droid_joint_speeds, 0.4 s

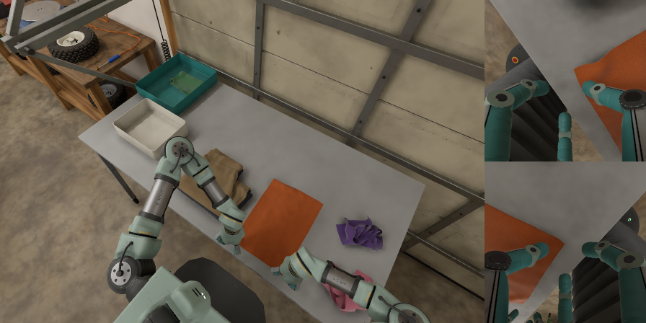R joints 96 40 -110 132 -120 80 70, 361 -130 877, -1 13 -99, -100 0 1, 48, tips 0 -32 146, 28 16 146, -27 15 146. L joints 108 23 -127 129 -109 66 82, 340 107 862, -8 0 -100, 100 0 -8, 48, tips 0 32 146, 27 -16 146, -27 -16 146. Torso joints 343. Base. Camera 88 -130 1959, 45 33 -83, 58 -81 0

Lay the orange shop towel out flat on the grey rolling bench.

[0.04, -0.03, 0.01, 0.00, 0.04, 0.06, -0.01, 0.66, 0.000, 0.000, 0.000, 0.000, 0.000, 0.000, 0.000, 0.000, 0.000, 0.05, 0.02, 0.04, 0.01, 0.10, 0.03, -0.07, 0.67, 0.000, 0.000, 0.000, 0.000, 0.000, 0.000, 0.000, 0.000, 0.000, 0.000, 0.000, 0.000, 0.000]
